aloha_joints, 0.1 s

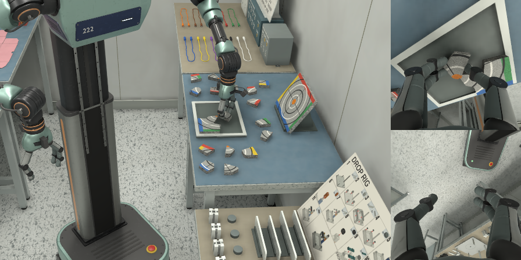R joints -39 53 137 40 -84 -65, 235 -320 165, 0 2 -100, -19 98 2, 70, tips 0 -44 146, 12 43 147, -12 43 147. L joints -44 55 108 43 -58 132, 209 448 43, -1 2 -100, 41 -91 -2, 30, tips 0 24 145, 12 -23 146, -12 -23 146. Torso joints 929. Base. Camera 1343 -677 1111, -61 53 -59, 63 78 4
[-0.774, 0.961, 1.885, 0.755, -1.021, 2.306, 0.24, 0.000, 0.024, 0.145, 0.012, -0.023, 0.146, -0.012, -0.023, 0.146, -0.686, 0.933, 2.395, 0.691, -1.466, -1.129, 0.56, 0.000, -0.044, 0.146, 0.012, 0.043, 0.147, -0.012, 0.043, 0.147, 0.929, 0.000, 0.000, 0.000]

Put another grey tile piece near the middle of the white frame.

[-0.756, 0.927, 1.867, 0.739, -1.033, 2.280, 0.12, 0.000, 0.015, 0.142, 0.012, -0.015, 0.144, -0.012, -0.015, 0.144, -0.687, 0.933, 2.395, 0.691, -1.466, -1.129, 0.56, 0.000, -0.044, 0.146, 0.012, 0.043, 0.147, -0.012, 0.043, 0.147, 0.929, 0.000, 0.000, 0.000]
